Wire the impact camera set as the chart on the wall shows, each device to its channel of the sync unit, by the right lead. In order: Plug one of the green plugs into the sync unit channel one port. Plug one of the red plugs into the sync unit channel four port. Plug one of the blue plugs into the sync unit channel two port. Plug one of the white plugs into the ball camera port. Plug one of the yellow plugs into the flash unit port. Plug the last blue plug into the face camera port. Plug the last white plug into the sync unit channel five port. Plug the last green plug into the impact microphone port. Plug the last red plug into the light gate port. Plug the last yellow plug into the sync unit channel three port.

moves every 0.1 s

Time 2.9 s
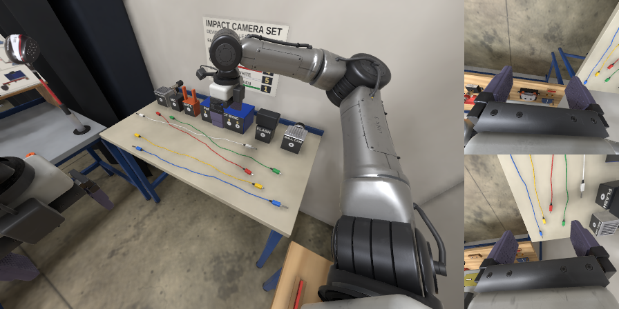C547 R498577361500600500550500587094e578547353 L442565271500600500550500587094e419533194 E440547

hold
R500499500 L500499500
R500496500e500496500 L500496500e500496500
R500491500e500491500 L500491500e500491500
R500487500e500486500 L500487500e500486500
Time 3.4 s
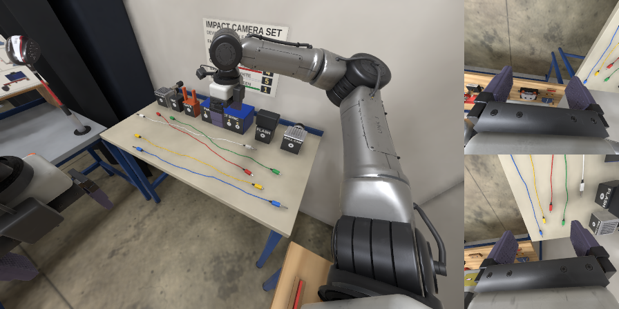C547 R498577361500600500550500587094e578547353 L442565271500600500550500587094e419533194 E440547

R500483500e500483500 L500484500e500483500
R500479500e500480500 L500480500e500480500
R500476500e499478500 L500476500e501478500
R500476500e499478500 L500475500e501478501
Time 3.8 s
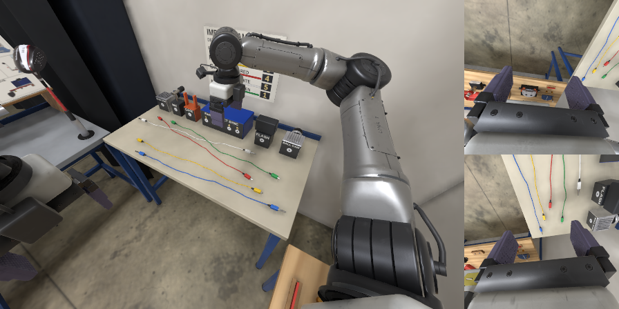C547 R498576361500600500550500587094e578546353 L442564271500600500550500587094e419532194 E440547

R500477500e500479500 L500477500e501479501
R500479500e500480500 L500479500e500480500
R500480500e500480500 L500480500e500480500
R500480500e500480500 L500480500e500479500
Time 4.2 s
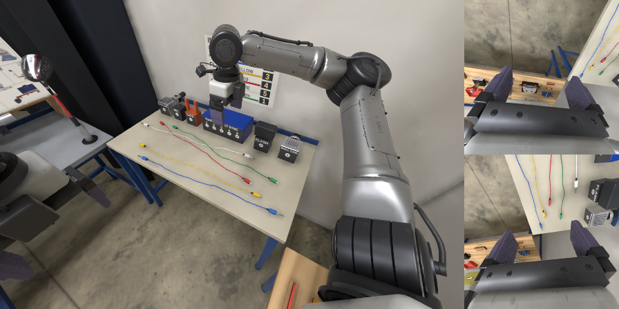C547 R498575361500600500549500587094e578546353 L442563271500600500550500587094e419532194 E440547

R500480500e500480500 L500480500e500480500
R500481500e500480500 L500481500e500481500
R500482500e500481500 L500482500e500481500
R500480500e500480500 L500480500e500480500
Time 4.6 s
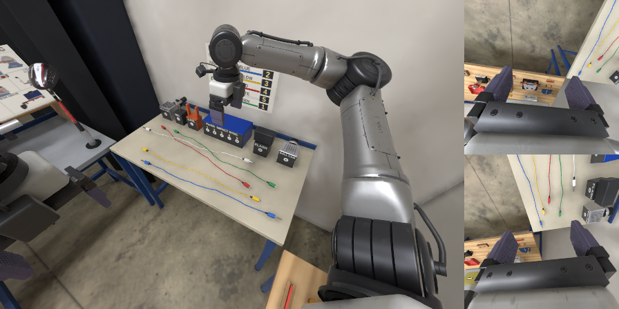C547 R498575361500600500549500587094e578546353 L442564271500600500550500587094e419532194 E440547

R500480500e500480500 L500479500e500480500
R500480500e500480500 L500480500e500480500
R500481500e500481500 L500482500e500481500
R500481500e500481500 L500482500e500481500
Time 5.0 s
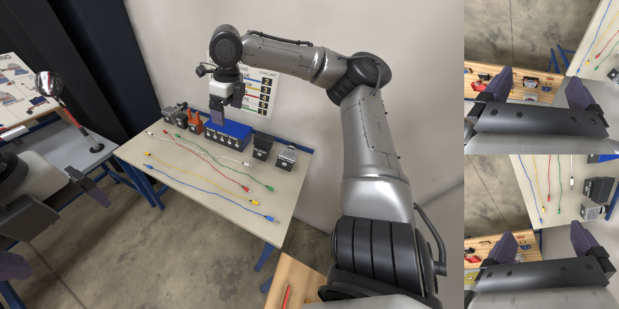C547 R498575361500600500550500587094e578546353 L442564271500600500550500587094e419532194 E440547

R500481500e500481500 L500481500e500481500
R500481500e500481500 L500481500e500481500
R500482500e500481500 L500481500e500481500
R500480500e500481500 L500480500e500481500
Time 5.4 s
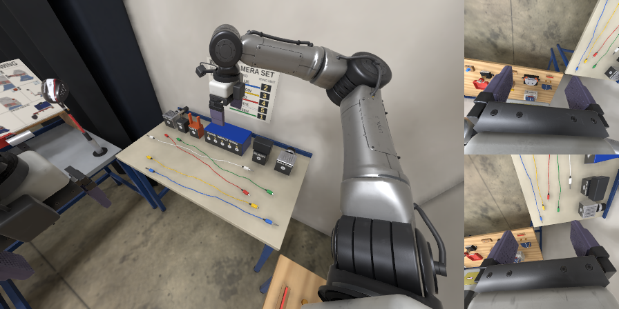C547 R498575361500600500550500587094e578546353 L442564271500600500550500587094e419532194 E440547

R500480500e500481500 L500480500e500481500
R500482500e500481500 L500482500e500481500
R500482500e500481500 L500482500e500481500
R500481500e500481500 L500481500e500481500
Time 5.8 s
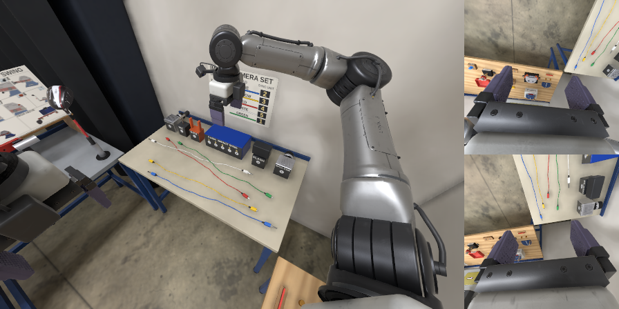C547 R498575361500600500549500587094e578546353 L442564271500600500550500587094e419532194 E440547

R500481500e500481500 L500481500e500481500
R500481500e500481500 L500481500e500481500
R500481500e500481500 L500481500e500481500
R500482500e500481500 L500481500e500481500
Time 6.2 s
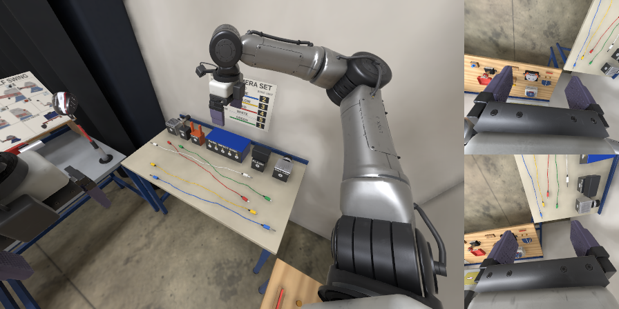C547 R498575361500600500550500587094e578546353 L442563271500600500550500587094e419532194 E440547

R500481500e500481500 L500481500e500481500
R500482500e500482500 L500482500e499482500
R500485500e501483501 L500485500e499483500
R500490500e501486501 L500490500e498486500
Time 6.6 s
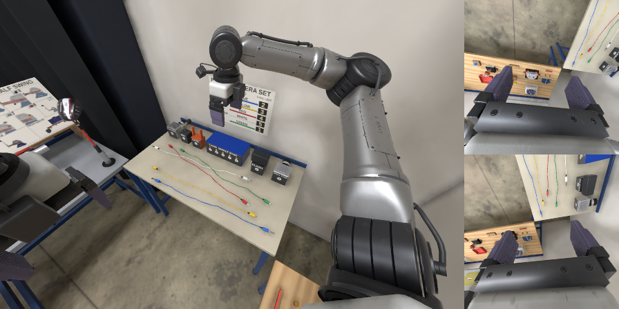C547 R498576361500600500549500587094e578546353 L442564271500600500550500587094e419532194 E440547

R500494500e501491500 L500495500e499492500
hold
hold
hold
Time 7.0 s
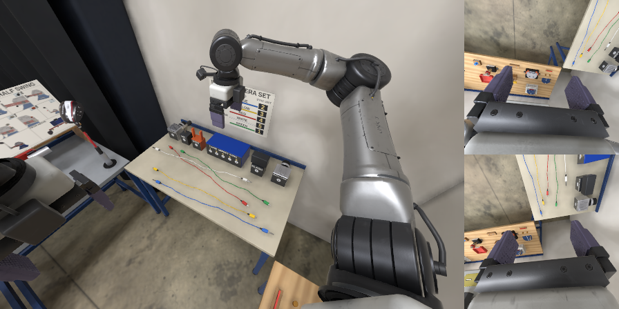C547 R498577361500600500550500587094e578547353 L442566271500600500550500587094e419533194 E440547

hold
hold
L497514494503504494460
L495529488506508488460
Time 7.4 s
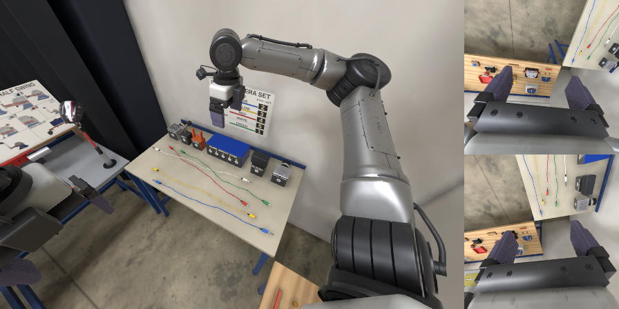C547 R498577361500600500550500587094e578547353 L441570269506600503553494585094e417535192 E440547

L493536483507510485460
L494535482507510485500
L495535481507510486460
L496535480507511486460
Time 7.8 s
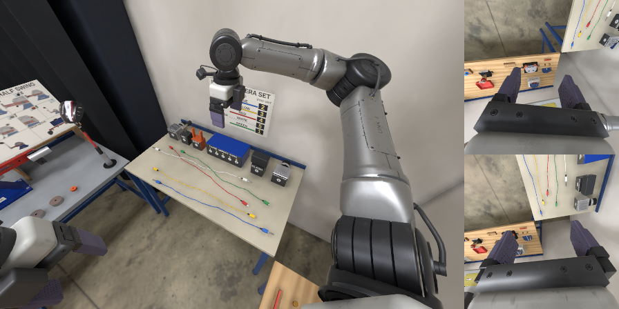C547 R498577361500600500549500587094e578547353 L439585262528595511562473574064e408553180 E440547

L496535479508511487466e489539467
L496535478509510487500e493537467
L497535477511510488500
L498536476512510490500
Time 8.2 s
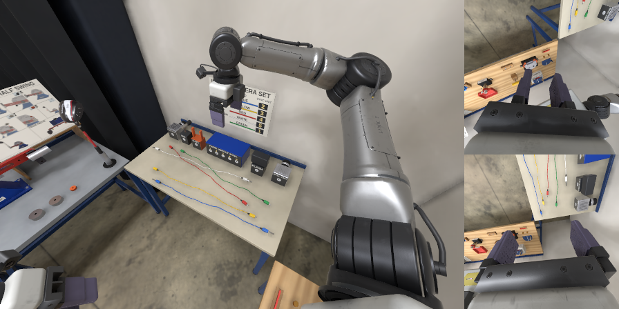C547 R498576361500600500550500587094e578546353 L438599252547586519565451558034e404569165 E440547

L497535476513508492500
L496537476513507494500
L496537474513506497500
L495537473512505500500e511524460
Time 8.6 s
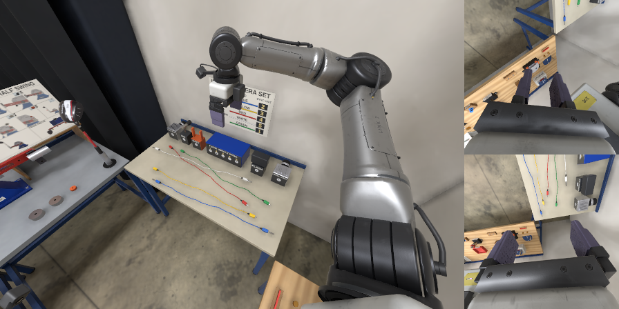C547 R498576361500600500550500587094e578546353 L436616241555578530567437540034e406585148 E440547

L494538472511504503500e513518459
L493538471510504505500e514515461
L493539469509504508500e515513462
L493539469508503510500e516508463
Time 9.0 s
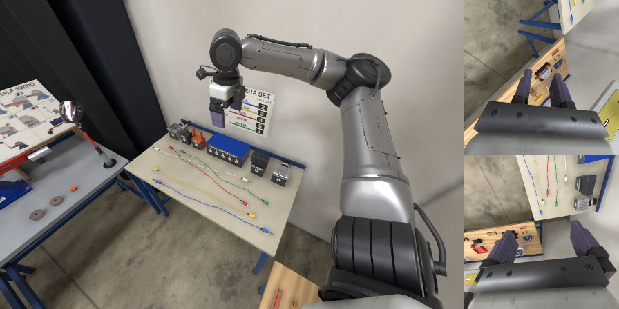C547 R498577361500600500550500587094e578547353 L433633228550578538575439526034e412593131 E440547

L492539468506503511500e517506465
L492539466504504512500
L492539465503504513500
L492538464502504514500
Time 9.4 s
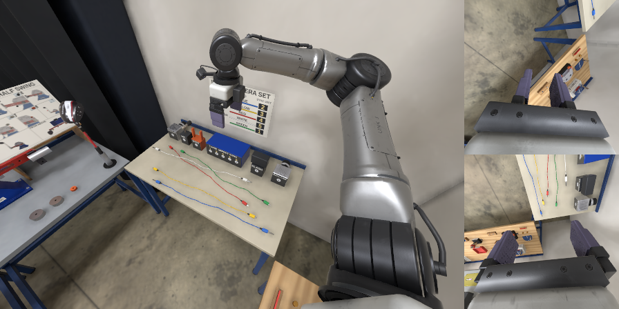C547 R498577361500600500549500587094e578547353 L430650213538583541586452518034e420595117 E440547

L492538463500505515500
L492538462499506516500
L492537462497508516500
L493536461496508516500
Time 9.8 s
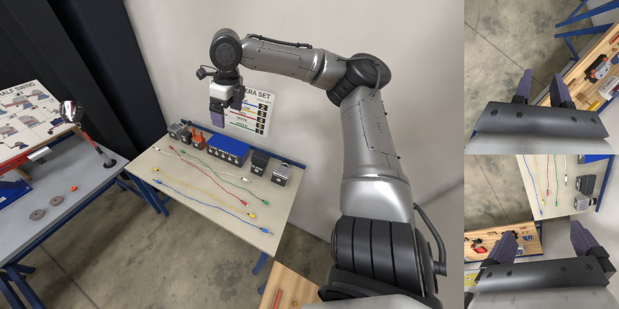C547 R498577361500600500550500587094e578547353 L426667197521591536596474509034e427595106 E440547

L493536460494509515500
L493536458493509515500
L493535458492510514500
L494531460492509513500
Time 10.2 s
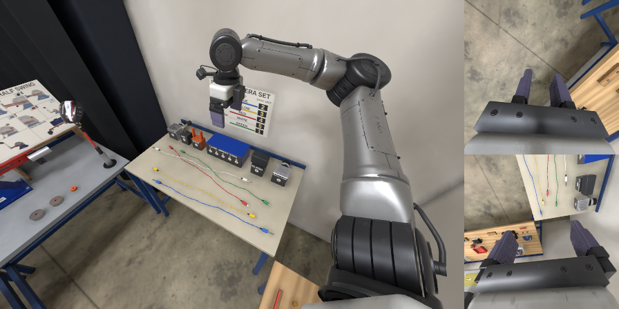C547 R498577361500600500550500587094e578547353 L423682179505597524600495496034e433595100 E440547

L497519476495506508500
L499507491
hold
hold
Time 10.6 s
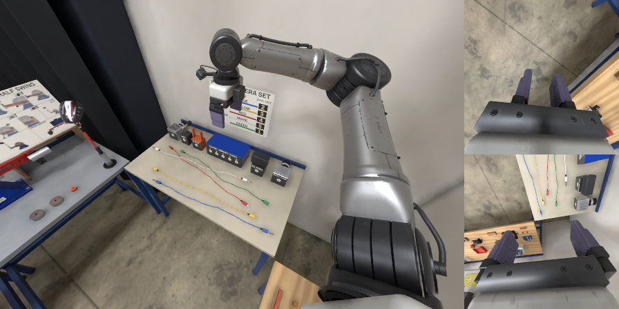C547 R498577361500600500550500587094e578547353 L423685175502598521600500493034e435595098 E440547

hold
R499501498500499500500
R495503494498497500500
R489506488496494501500
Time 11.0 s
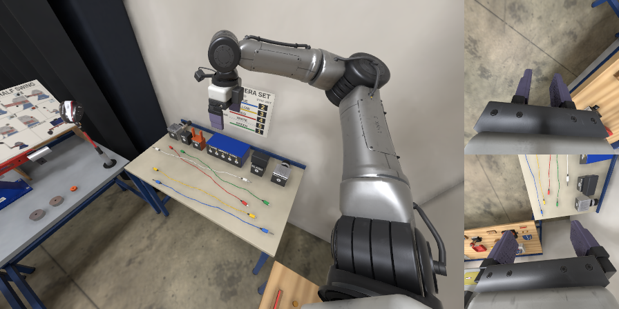C547 R497578359500600498547502588094e577546353 L423685175502598521600500493034e434595098 E440547

R483509481495491502500
R479512473493487502500
R475515466491485503500
R473518459488483503500
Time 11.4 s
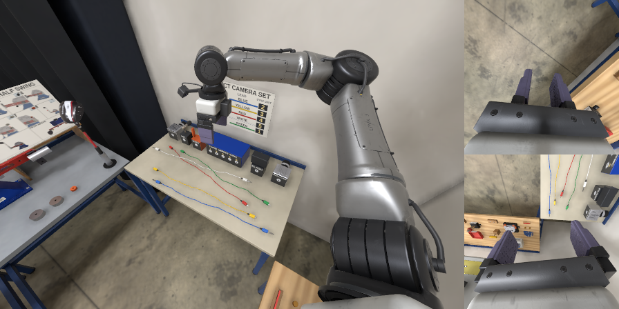C547 R487584346498599487528514595094e571545354 L423685175502598521600500493034e434595098 E440547

R472521451486481504500
R472523443483480505500e469508505
R474524436481480505500e466512505
R477523431479481505500
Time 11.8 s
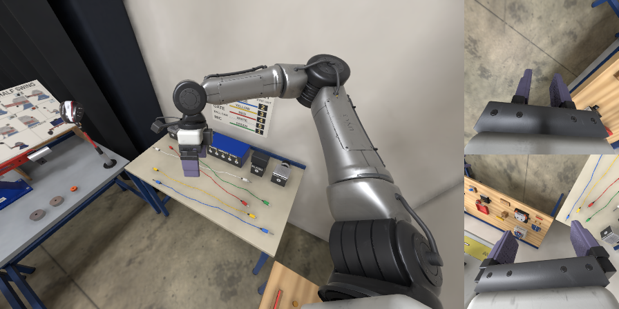C547 R475594321500592462498538592094e557548356 L423686175502598521600500493034e434595098 E440547

R481522427476482505500
R485519425474484505500
R490515426474486505500
R494511428474488504500
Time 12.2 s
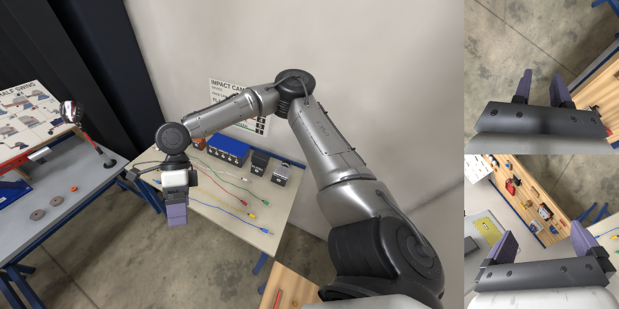C547 R470601289507572431475568569094e541556357 L423685175502598521600500493034e434595098 E440547

R498507431474490503500
R500503437474493503500
R502500444476496502500
R503497451478497501500e480530495
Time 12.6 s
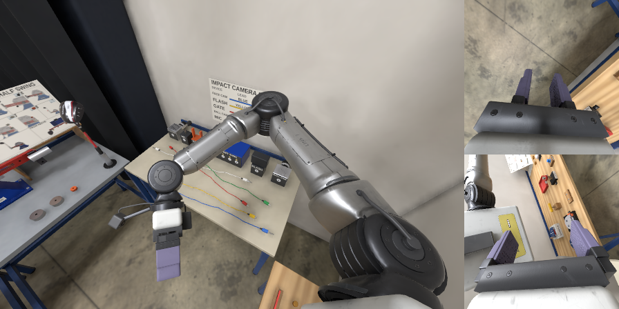C547 R470602263512544411468586538094e529570355 L423685175502598521600500493034e434595098 E440547

R503495459480498500500e481526493
R503494467483499500500
R503494474487500500500
R503495481490501499500
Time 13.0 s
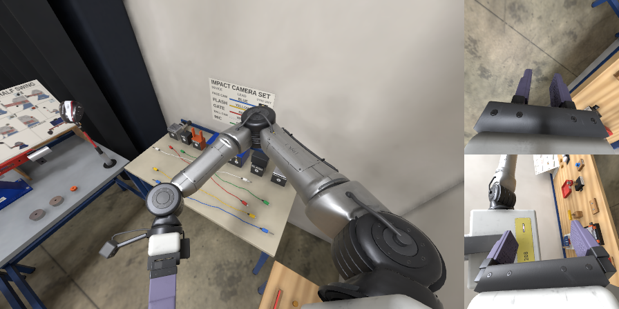C547 R471600249514523404467593517094e522580352 L423685175502598521600500493034e434595098 E440547

R502497488494501499500
R501499495497500500500
R500500499499500500500
hold
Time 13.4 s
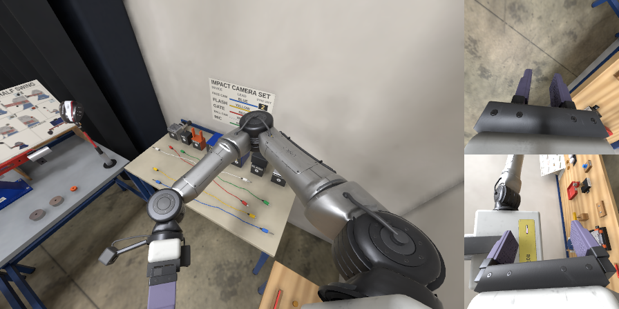C547 R471599247513519403468594514094e521584352 L423685175502598521600500493034e434595098 E440547

hold
hold
Re502511499
Re505526498
Re506534496
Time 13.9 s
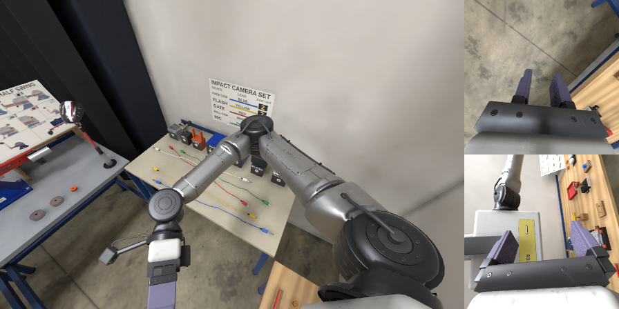C547 R471600247513519403468594514094e522589351 L423685175502598521600500493034e434595098 E440547

R500500499e505535494
Re504534492
Re503536489
Re504538487
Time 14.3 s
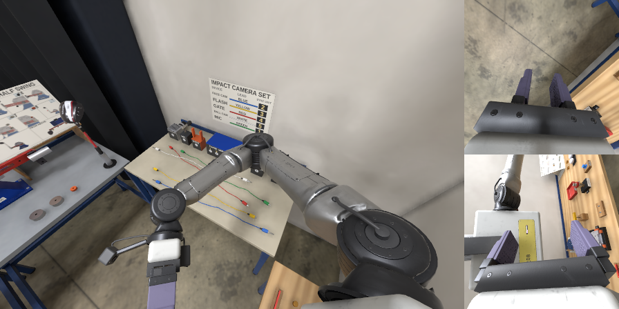C547 R471599247513519403468594514094e524604348 L423685175502598521600500493034e434595098 E440547

Re503539484
Re502538481
Re501538478
Re500538475
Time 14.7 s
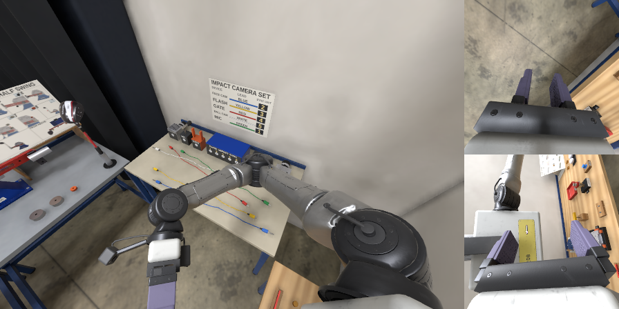C547 R471599247513519403468594514094e525620340 L423685175502598521600500493034e434595098 E440547

Re499539471
Re498538468
Re496536464
Re495534460
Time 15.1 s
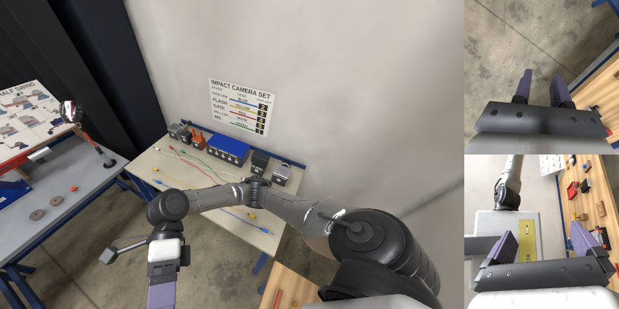C547 R471599247513519403468594514094e524637326 L423685175502598521600500493034e434595098 E440547

Re494530460
Re496518474
hold
hold
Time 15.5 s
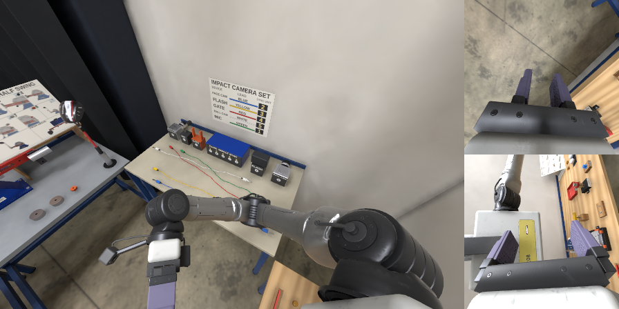C547 R471599247513519403468594514094e522645315 L423685175502598521600500493034e434595098 E440547

hold
hold
R500500500 B500499499
B500496494
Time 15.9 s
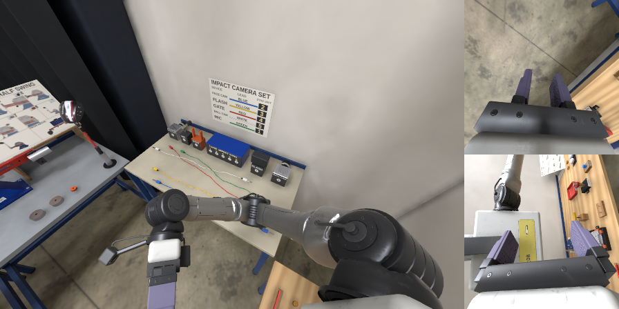C547 R471599247513519403468594514094e522645315 L423685175502598521600500493034e434595098 E440547

B500492485
B500487476
B501481467
B501476459
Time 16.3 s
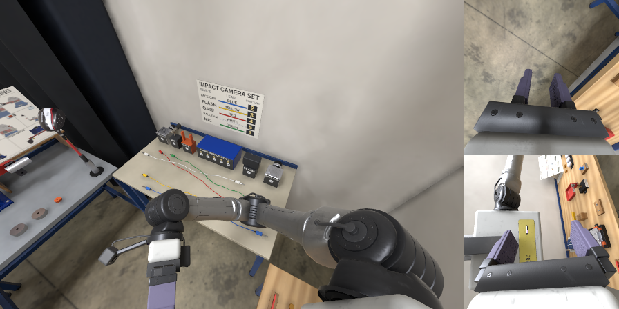C547 R471599247513519403468594514094e522645315 L423685175502598521600500493034e434595099 E440547

B502471451
B504467445
B505463438
B507459433
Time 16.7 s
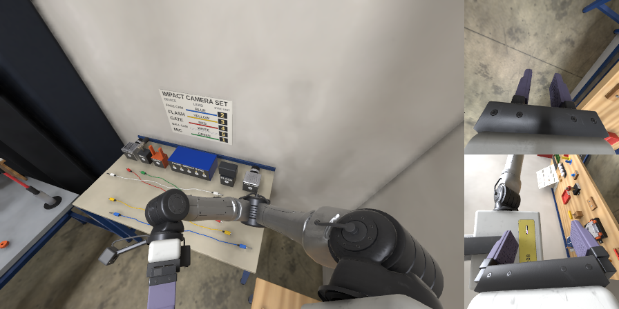C547 R471599247513519403468594514094e522645315 L423685175502598521600500493034e435595098 E440547

B511455428
B514453424
B517452421
B521451419
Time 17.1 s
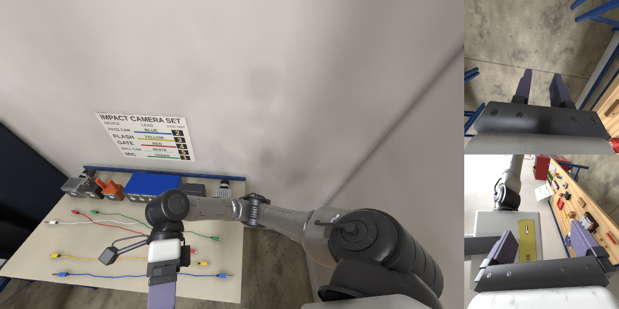C547 R471599247513519403468594514094e522645315 L423685175502598521600500493034e434595098 E440547

B524451418
B527453418
L501500500 B530456418
B531459420
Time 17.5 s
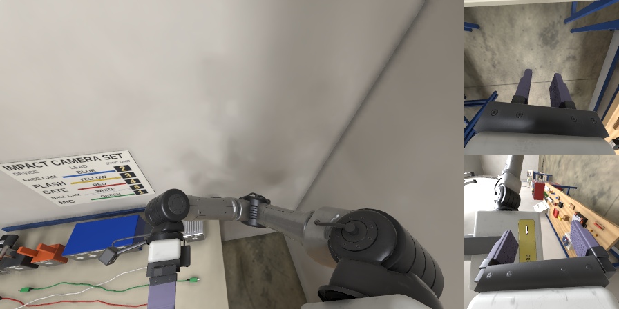C547 R471599247513519403468594514094e522645315 L423685175502598521600500493034e434595098 E440547

B532463423
B532468428
B531472432
B529476437
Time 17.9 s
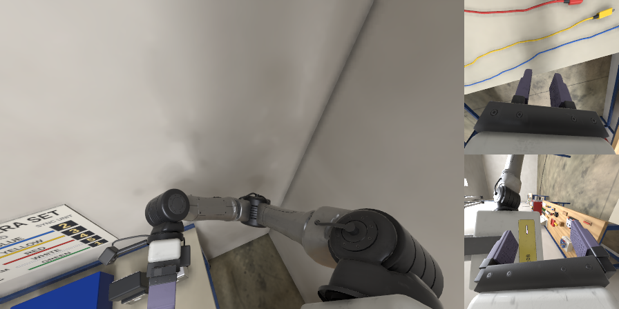C547 R471599247513519403468594514094e522645315 L423685175502598521600500493034e435595098 E440547

B527480444
B524484451
B519488459
B509494467
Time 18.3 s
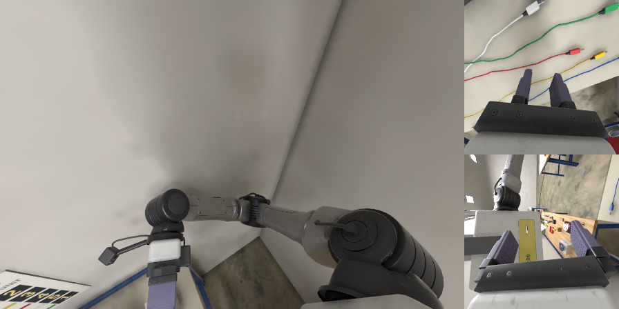C547 R471599247513519403468594514094e522645315 L423685175502598521600500493034e435595098 E440547

B502499475
B499501483
hold
hold
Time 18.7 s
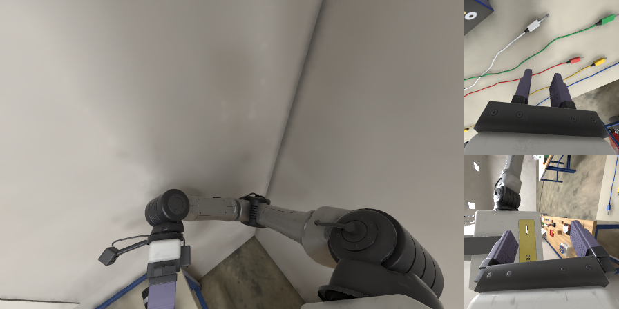C547 R471599247513519403468594514094e522645315 L423685175502598521600500493034e434595098 E440547

hold
hold
hold
hold
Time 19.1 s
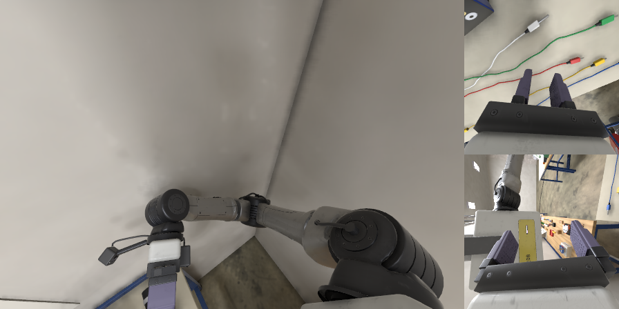C547 R471599247513519403468594514094e522645315 L423685175502598521600500493034e434595098 E440547

E503500
E516501
E537501
E563502
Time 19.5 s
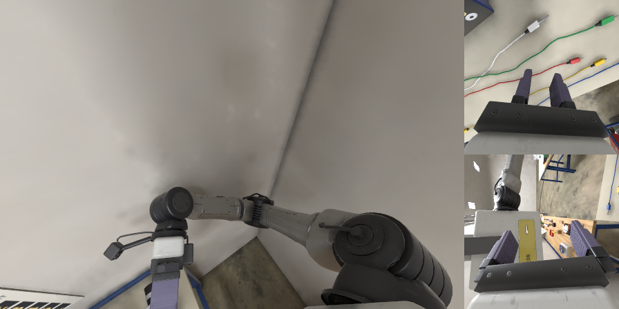C547 R472599249508519402469594515094e527645314 L420685180503598521599500487034e427595102 E443547

E590503
E615504
E637505
E654505
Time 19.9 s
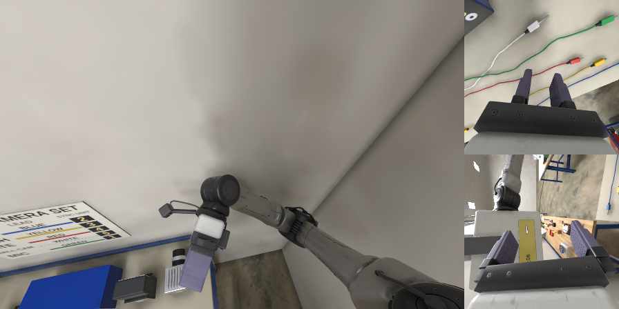C548 R484599260464519408479594527094e561644295 L406685220512598518584500446034e379594147 E469548

E667506
E674506
E676506
E673506
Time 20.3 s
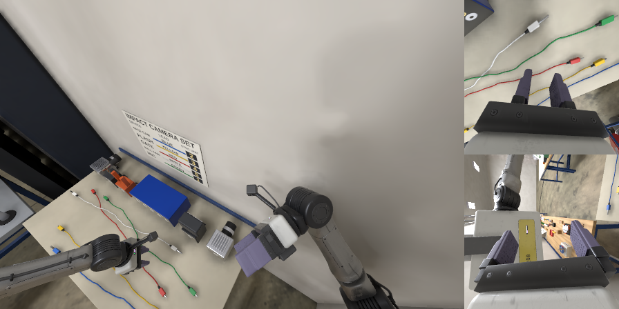C549 R508599264412519456503594535094e589644238 L424684287521598505526500403034e356594251 E511550

E665506
E652505
E634505
E612504
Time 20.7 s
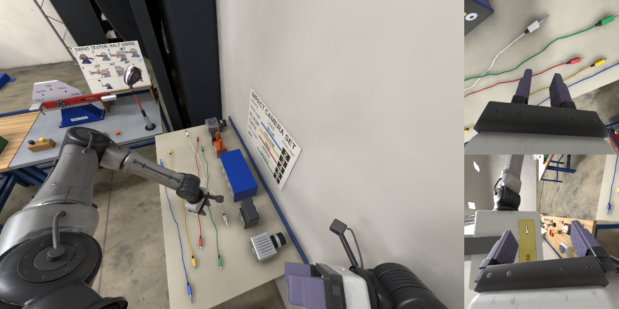C551 R528598252404519521524594525094e575643181 L477684323519598491459500409034e402593339 E550551

E587503
E559502
hold
hold
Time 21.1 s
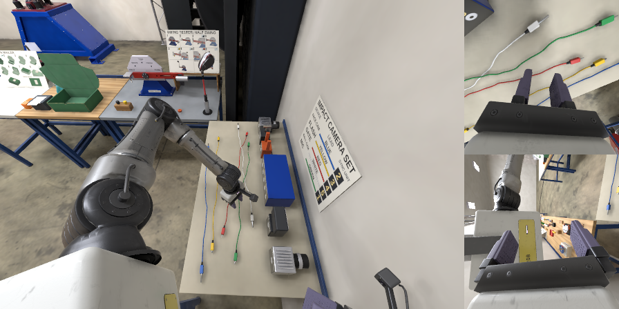C551 R534598243415519550530594517094e556643161 L507684326516598486433500426034e440593364 E568552

hold
hold
hold
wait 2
L500502491500505500500
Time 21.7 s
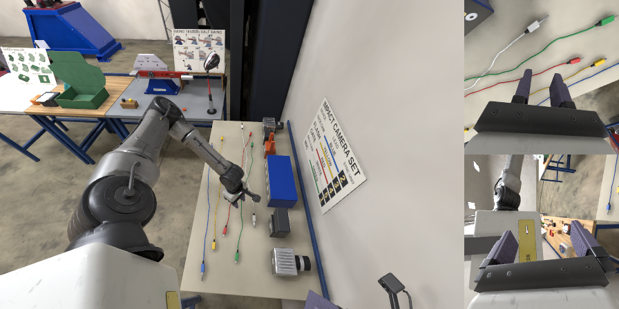C551 R534598243416519551531594516094e555643160 L508684326515598485431500427034e442593365 E569552

L500503482500511500500
L500505473500515500500
L499506469500517500500
L499506467500518500500
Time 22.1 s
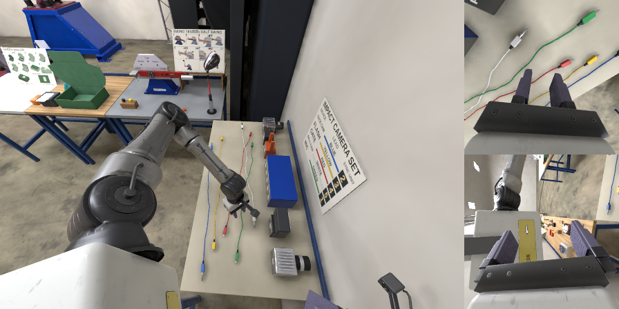C551 R534598243416519551531594516094e555643160 L508686314512598482416500445034e446598364 E569552

L499507468500519500500
L500507468500519500500
L499508467500519500500
L499509467500519500500
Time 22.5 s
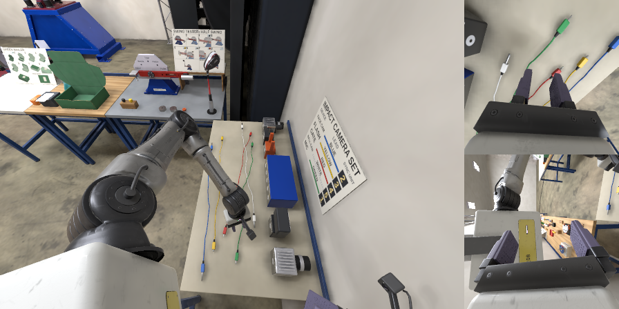C551 R534598243416519551531594516094e555643160 L508689300506598480404500471034e454605362 E569552

L499510468500518500500
L499511468500518500500
L499511468500519500500e527517489
L500512469500518500500
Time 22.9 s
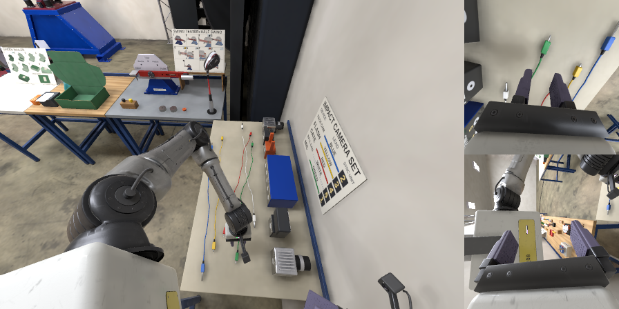C551 R534598243416519551531594516094e555643160 L507694286500598479400500499034e465613358 E569552

L500512472500517500500
L499514479500514500500
L499515488500510500500
L500509496500505500500
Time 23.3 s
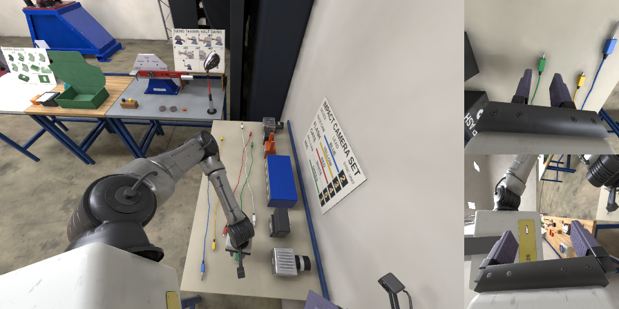C551 R534598243416519551531594516094e555643160 L507700278496598479402500517034e473619352 E569552

L500503500500502500500
hold
L500500500
L500501500
L500511500
